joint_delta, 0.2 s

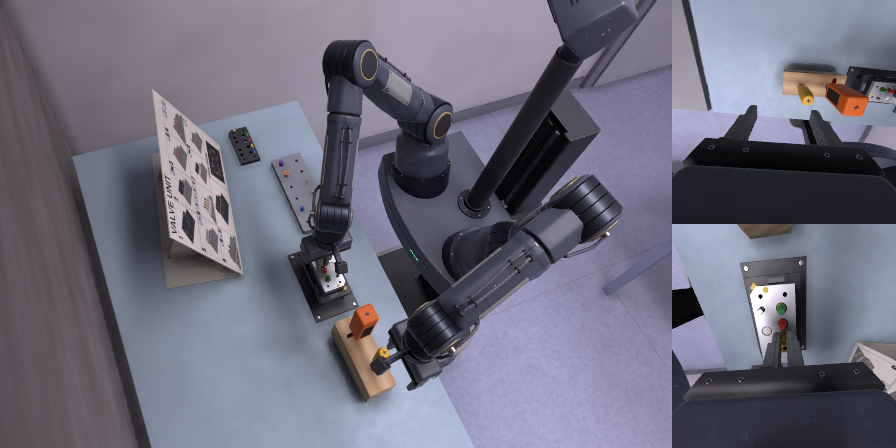R joints -16 48 19 102 -42 51 -27, 415 0 114, 0 0 -100, 100 -1 0, 8. L joints -37 13 -53 99 -9 68 -12, 407 330 282, 0 -1 -100, 0 -100 1, 76. Torso joints 596. Base. Camera 773 490 1349, -30 -40 -86, -90 42 12

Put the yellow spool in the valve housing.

R499501499503498497502492 B500500500
